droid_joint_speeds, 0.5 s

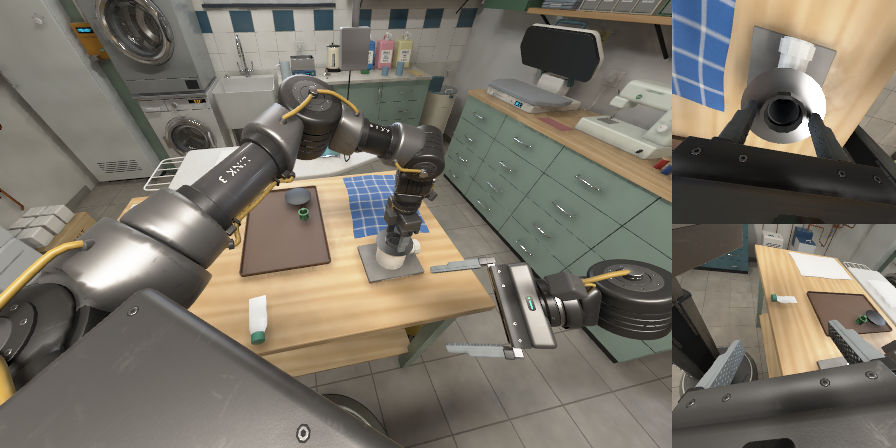R joints 57 40 -42 134 -64 19 -131, 345 -56 261, -26 85 -45, 78 46 42, 110. L joints 102 3 -116 75 -68 18 -68, 584 69 118, 0 0 -100, -77 -63 0, 68. Torso joints 805. Base. Camera 122 36 622, 62 31 -72, 45 -90 0

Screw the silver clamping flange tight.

[0.00, 0.00, 0.00, 0.00, 0.00, 0.00, 0.00, 0.00, -0.03, 0.02, 0.08, 0.00, -0.07, -0.06, 1.99, 0.39, 0.000, 0.000, 0.000, 0.000]
